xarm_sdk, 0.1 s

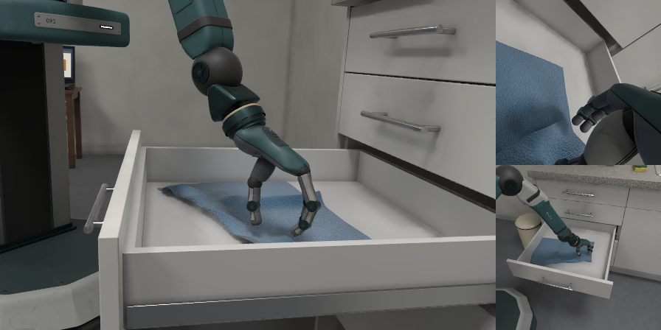R 692 -32 515, 5 -14 -99, 99 12 3, 50, tips 15 14 124, 21 79 126, 4 79 125. Camera 972 -556 738, -53 82 -23, 83 55 5
arm.set_servo_cartesian([691.7, -32.2, 514.7, 178.3, 8.3, 96.7])
arm.set_gripper_position(444)
arm.move_thumb(14.8, 13.8, 124.1)
arm.move_index(21.0, 78.9, 125.7)
arm.move_middle(3.9, 79.0, 125.2)

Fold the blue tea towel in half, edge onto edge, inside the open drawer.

arm.set_servo_cartesian([691.4, -31.0, 512.6, 178.4, 7.3, 95.7])
arm.set_gripper_position(440)
arm.move_thumb(14.5, 13.8, 123.7)
arm.move_index(21.7, 79.6, 125.6)
arm.move_middle(4.0, 78.9, 125.1)
